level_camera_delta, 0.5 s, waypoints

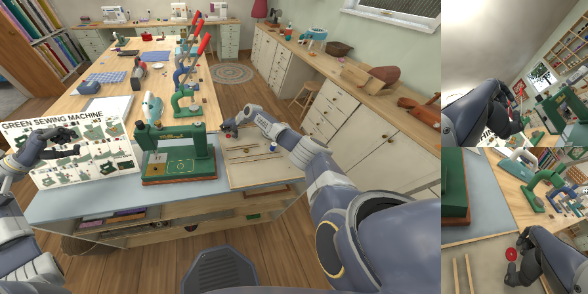R 48 609 602, 0 100 0, -78 0 63, 25, tips 16 19 106, 16 75 107, 6 43 74, -10 41 66, -21 39 59. L -451 351 322, 68 41 61, -29 91 -29, 12, tips 17 -28 106, 17 -66 108, 6 -43 74, -10 -40 66, -21 -39 59. Base. Head -11 50. Camera 623, 0 77 64, 100 0 0

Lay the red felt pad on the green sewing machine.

R498509501500500500499t500499500i500500500m500500500l500500500 Lt500500500i500500500m500499499r500500500l500500499 B500500500
